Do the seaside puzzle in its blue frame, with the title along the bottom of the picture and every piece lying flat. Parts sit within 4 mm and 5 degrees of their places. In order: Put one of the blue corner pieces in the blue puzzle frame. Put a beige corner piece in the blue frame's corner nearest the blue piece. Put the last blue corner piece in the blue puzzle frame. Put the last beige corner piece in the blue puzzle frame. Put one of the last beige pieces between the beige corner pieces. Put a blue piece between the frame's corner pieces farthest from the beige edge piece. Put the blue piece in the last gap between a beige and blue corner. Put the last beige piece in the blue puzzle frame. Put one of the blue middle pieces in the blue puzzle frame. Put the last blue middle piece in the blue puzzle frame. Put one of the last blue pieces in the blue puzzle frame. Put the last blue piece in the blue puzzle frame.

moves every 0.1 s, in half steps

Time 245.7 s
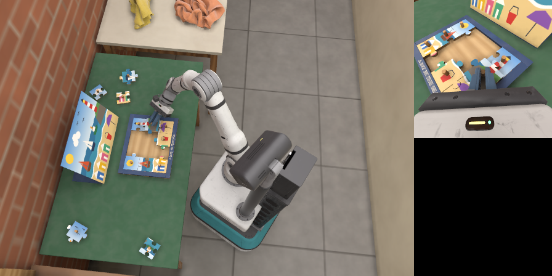C567 R431880429447561441426501567010e500771420

R500514500
R500512500
R500512500
R500512500
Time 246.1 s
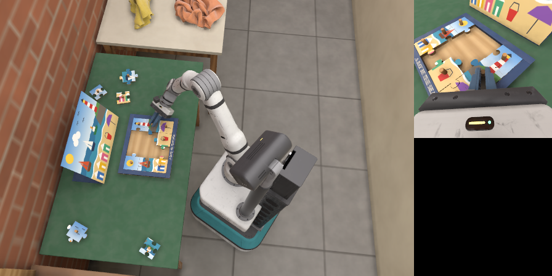C567 R431883429446561441426501568010e499772421

hold
R500502500
hold
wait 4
R500502500500500500524
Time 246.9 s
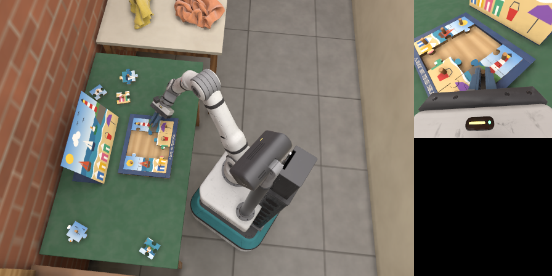C567 R431883429446560441426501568010e499773421

hold
hold
hold
hold
